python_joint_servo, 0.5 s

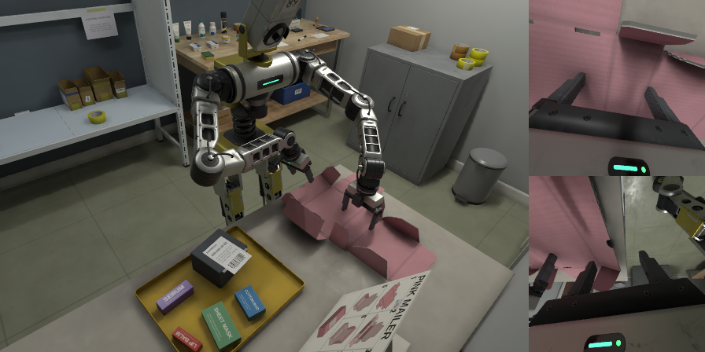R joints 67 36 -92 128 -122 64 0, 307 2 927, 10 45 -89, -99 -6 -14, 75. L joints 75 6 -91 51 -100 79 -45, 546 43 875, 0 0 -100, 100 -1 0, 106. Torso joints 466. Base. Camera 927 -754 1684, -58 53 -62, 65 76 4
right.servo_j([1.177, 0.621, -1.603, 2.237, -2.122, 1.110, -0.009])
right.gripper.move(0.075)
left.servo_j([1.313, 0.103, -1.597, 0.891, -1.740, 1.372, -0.777])
left.gripper.move(0.106)
torso.move(0.466)
base.move(0.000, 0.000, 0.000)

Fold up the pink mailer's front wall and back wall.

right.servo_j([1.190, 0.487, -1.601, 2.151, -2.190, 1.136, 0.047])
left.servo_j([1.298, 0.097, -1.602, 0.878, -1.745, 1.354, -0.781])
